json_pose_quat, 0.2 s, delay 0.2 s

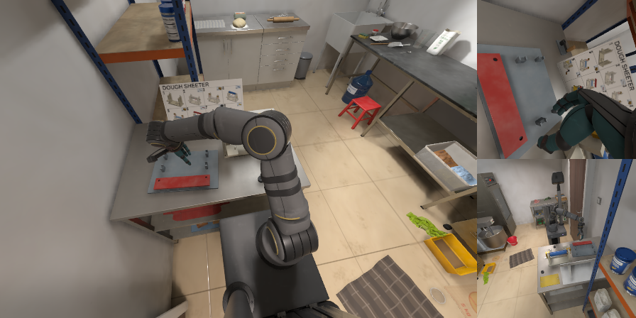R 424 279 166, -21 -30 -93, 95 16 -27, 50, tips 12 8 104, 18 71 105, 4 71 105. Base. Head -11 55. Camera 10 146 704, 56 -11 -82, -19 -98 0
{"arm": {"position": [0.424, 0.279, 0.166], "rotation": [0.012, 0.620, 0.762, -0.187], "gripper": 0.050, "thumb": [0.012, 0.008, 0.104], "index": [0.018, 0.071, 0.105], "middle": [0.004, 0.071, 0.105]}, "base": [0.000, 0.000, 0.000], "head": [-0.190, 0.961]}

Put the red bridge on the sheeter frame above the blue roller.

{"arm": {"position": [0.401, 0.324, 0.111], "rotation": [0.008, 0.716, 0.696, -0.054], "gripper": 0.051, "thumb": [0.013, 0.008, 0.105]}}
